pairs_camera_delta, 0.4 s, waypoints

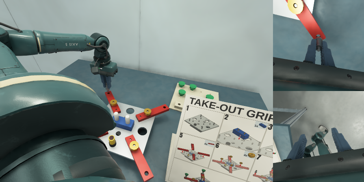R 485 417 54, 0 77 64, -5 64 -76, 60. L -143 -29 653, 0 76 64, -94 -22 26, 12. Base. Head 50 40. Camera 521, 0 -77 -64

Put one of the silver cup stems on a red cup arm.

R: position x=-1 y=+0 z=-1 | L: position x=+0 y=+9 z=+5 grip=-12 | base forward=+0 left=+0 turn_left=+0.0
